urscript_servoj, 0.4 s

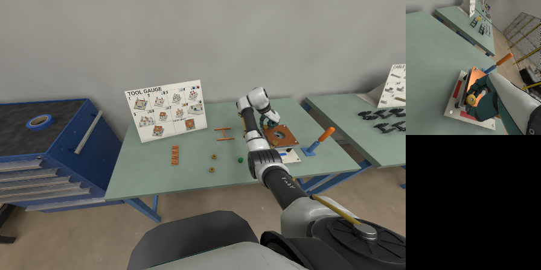R joints 45 16 57 -27 -103 87, 529 -479 963, 0 0 -100, -26 -97 0, 22, tips 15 27 125, 25 64 126, 6 65 126, -10 43 56, -22 41 51. Torso joints 402. Base. Head -12 48. Camera 75 -21 1502, 64 -14 -75, -21 -98 0
servoj([0.7861, 0.2762, 0.9911, -0.4677, -1.8006, 1.5251])
rq_move(196)
set_thumb([0.015, 0.027, 0.125])
set_index([0.025, 0.064, 0.126])
set_middle([0.006, 0.065, 0.126])
set_ring([-0.010, 0.043, 0.056])
set_little([-0.022, 0.041, 0.051])
set_torso([0.402])
set_base([0.000, 0.000, 0.0000])
set_head([-0.2098, 0.8382])

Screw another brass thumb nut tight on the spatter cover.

servoj([0.5097, 0.4198, 1.4514, -0.1178, -1.5516, 0.8618])
rq_move(170)
set_thumb([0.014, 0.024, 0.124])
set_index([0.024, 0.071, 0.125])
set_middle([0.006, 0.070, 0.125])
set_ring([-0.010, 0.041, 0.062])
set_little([-0.021, 0.040, 0.056])
set_base([0.000, 0.000, 0.0001])
